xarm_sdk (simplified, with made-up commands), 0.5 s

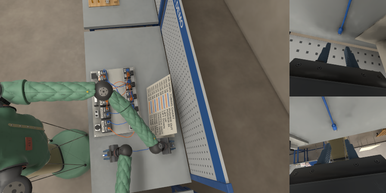R 444 -226 920, -69 18 -70, -26 -97 0, 40. L 924 -355 915, 69 -18 -70, 26 97 1, 40. Base. Camera 620 -321 2295, 18 27 -95, 92 -39 6
right.set_servo_cartesian([444.4, -226.4, 920.2, 179.7, 45.9, -15.1])
right.set_gripper_position(311)
left.set_servo_cartesian([923.9, -355.1, 914.6, 178.9, 45.7, 164.1])
left.set_gripper_position(311)
base.move(0.0, 0.0, 0.0)

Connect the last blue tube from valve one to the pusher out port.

right.set_servo_cartesian([441.6, -224.8, 902.7, 179.8, 45.3, -15.1])
right.set_gripper_position(195)
left.set_servo_cartesian([922.0, -355.3, 899.2, 179.0, 45.4, 164.2])
left.set_gripper_position(177)
base.move(-0.1, 0.0, 0.0)
